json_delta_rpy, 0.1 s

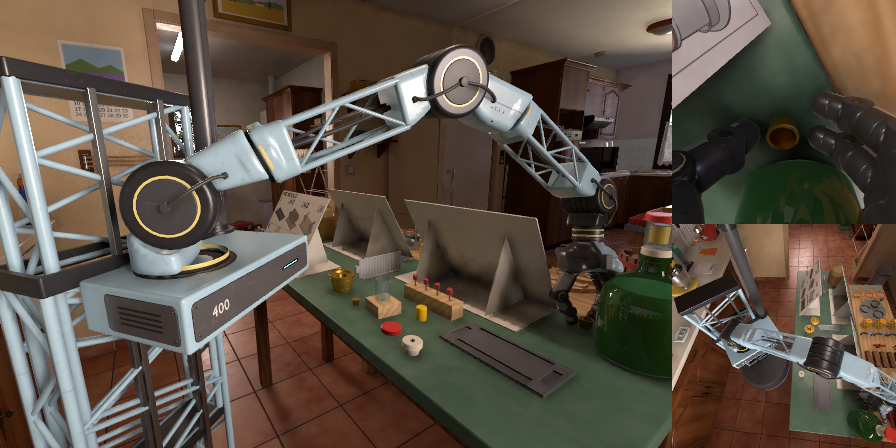R 779 459 830, 5 -17 -98, 95 31 0, 40, tips 0 -33 176, 30 31 178, 0 31 178, -30 124 157. Base. Camera 492 -394 1210, -36 91 -21, 93 36 -3

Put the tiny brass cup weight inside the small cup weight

{"arm": {"grip": 0.23, "thumb": {"thumb_x": 0.0, "thumb_y": 4.0, "thumb_z": 0.0}, "index": {"index_x": 0.0, "index_y": -2.9, "index_z": 0.0}, "middle": {"middle_x": 0.0, "middle_y": -3.0, "middle_z": 0.0}}}
